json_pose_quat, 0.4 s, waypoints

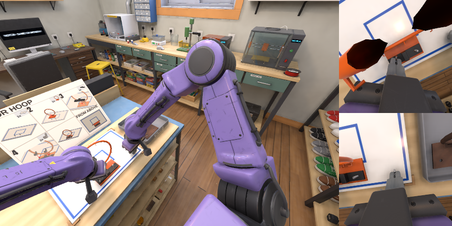R 513 -202 44, 29 7 -96, 22 -97 0, 3. L 491 -32 57, 27 -10 -96, -45 -89 -4, 3. Base. Camera 109 -59 606, 55 -53 -64, -70 -72 0
{"right": {"position": [0.513, -0.202, 0.044], "rotation": [0.017, -0.983, -0.111, -0.147], "gripper": 0.003}, "left": {"position": [0.491, -0.032, 0.057], "rotation": [0.016, 0.962, -0.231, 0.146], "gripper": 0.003}, "base": [0.000, 0.000, 0.000]}

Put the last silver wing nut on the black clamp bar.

{"right": {"position": [0.515, -0.203, 0.044], "rotation": [0.017, -0.983, -0.112, -0.146], "gripper": 0.000}, "left": {"position": [0.493, -0.033, 0.057], "rotation": [0.014, 0.958, -0.245, 0.148], "gripper": 0.018}}
